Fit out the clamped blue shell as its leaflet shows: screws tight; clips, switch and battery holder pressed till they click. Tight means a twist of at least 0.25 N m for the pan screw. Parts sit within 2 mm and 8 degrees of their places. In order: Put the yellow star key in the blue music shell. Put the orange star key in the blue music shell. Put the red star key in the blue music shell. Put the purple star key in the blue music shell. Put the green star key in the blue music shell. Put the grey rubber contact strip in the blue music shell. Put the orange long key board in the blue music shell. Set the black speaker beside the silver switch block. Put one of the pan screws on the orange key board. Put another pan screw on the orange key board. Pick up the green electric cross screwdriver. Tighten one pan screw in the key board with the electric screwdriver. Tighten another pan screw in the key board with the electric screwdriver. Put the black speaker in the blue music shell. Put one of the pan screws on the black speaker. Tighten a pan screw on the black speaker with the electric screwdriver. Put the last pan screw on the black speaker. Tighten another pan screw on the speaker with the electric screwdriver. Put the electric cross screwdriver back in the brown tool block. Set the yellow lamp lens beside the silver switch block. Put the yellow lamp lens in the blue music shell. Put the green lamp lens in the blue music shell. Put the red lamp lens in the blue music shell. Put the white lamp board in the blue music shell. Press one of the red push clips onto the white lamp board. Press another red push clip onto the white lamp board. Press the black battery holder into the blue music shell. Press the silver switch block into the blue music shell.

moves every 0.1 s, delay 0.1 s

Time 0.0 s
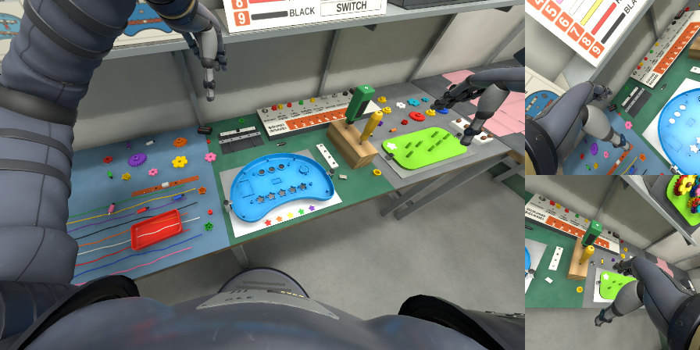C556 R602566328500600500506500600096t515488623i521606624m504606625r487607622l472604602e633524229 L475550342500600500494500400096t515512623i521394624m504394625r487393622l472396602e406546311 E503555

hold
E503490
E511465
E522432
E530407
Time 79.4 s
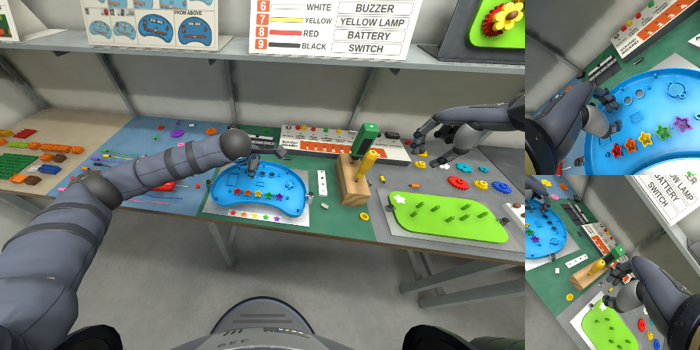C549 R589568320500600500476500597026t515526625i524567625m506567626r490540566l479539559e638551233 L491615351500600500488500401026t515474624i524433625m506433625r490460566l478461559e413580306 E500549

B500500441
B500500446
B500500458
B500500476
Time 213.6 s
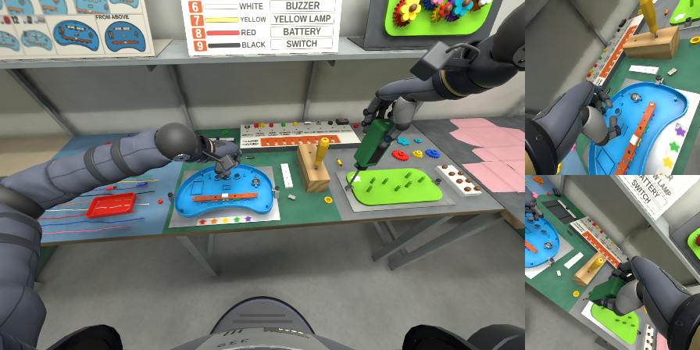C549 R554560329502600500476501597035t516521624i520572625m504571626r487571621l472567609e627536268 L470600338503600506452506413007t517469606i518437608m507457574r490459566l478461559e382568287 E500549

R446499512501499500500e469480542 L452476486498495501500
R445500513501499500500e465480540 L453475487498494501500
R446500513e461482539 L453474487498494501500
R447500514501499499500e458485537 L453475487498495500500
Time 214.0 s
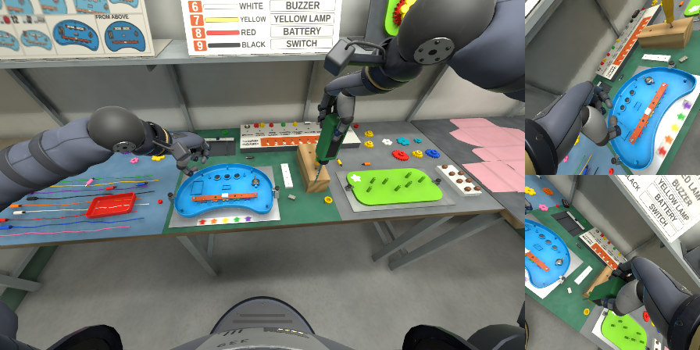C549 R534560334502600500475500597035t516521624i520572625m504571626r487570621l472567609e616530282 L453591333502600504459505409007t517469606i518437608m507457574r490459566l478461559e372562276 E500549

R447501514t501543482e456487533 L454475486499495500500
R446501513501499500500e454488529 L454475486499494501500
R446502512501499500500 L453475486498494501500
R447505511 L452475485498495501500
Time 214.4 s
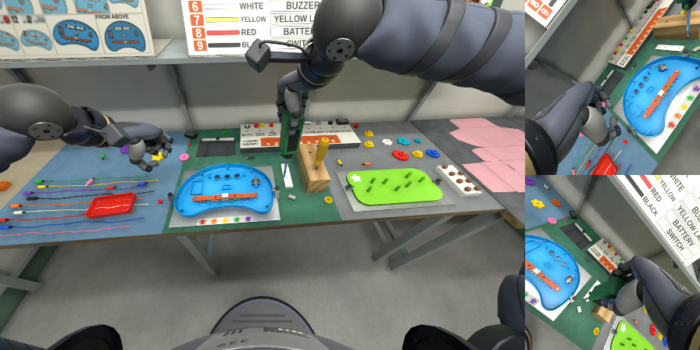C549 R511561340503600501473500596035t516521624i520571625m504571626r487571621l472567609e597524297 L433580327501600503466503406007t517469606i518437608m507457574r490459566l478461559e363556258 E500549

R453511510500499499500 L455477486498495501500
R463517508 L461480489499495500500
R477519505501499500500 L471484492499497500500
R490518502e492506505 L480488494499498501500
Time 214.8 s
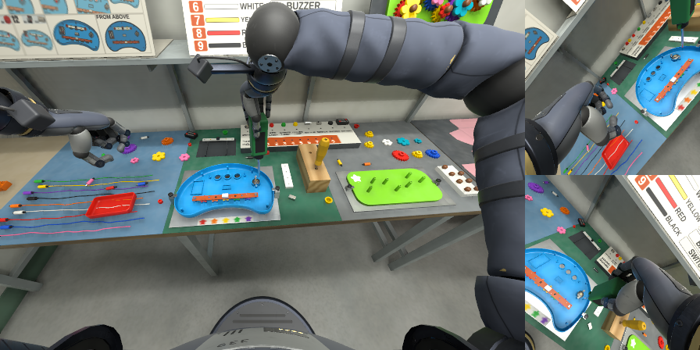C549 R491568344505600501472501596035t516521624i520571625m504571626r487571621l472567609e577525307 L413570322501600501473501404007t517469606i518437608m507457574r490459566l478461559e360551239 E500549

R499513500e498504502 L487491496499498501500
R501508499e502504501 L492494497
R501504499e502502500 L495497498
Rt500543482r501493498e501498499
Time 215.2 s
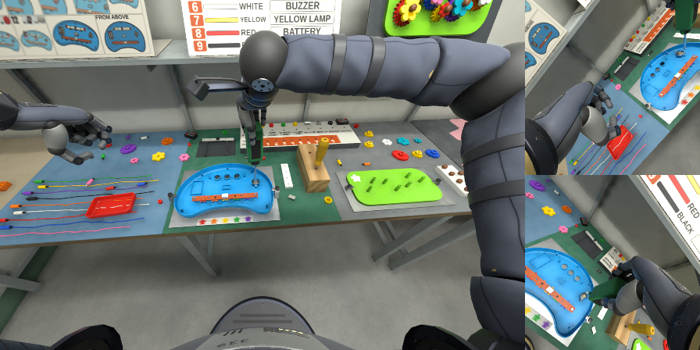C549 R491573344504600501472500596035t516521624i520571625m504571626r487571621l472567609e576527308 L409568320500600500475500403007t517469606i518437608m507457574r490459566l478461559e360551237 E500549

R501499500
hold
hold
hold
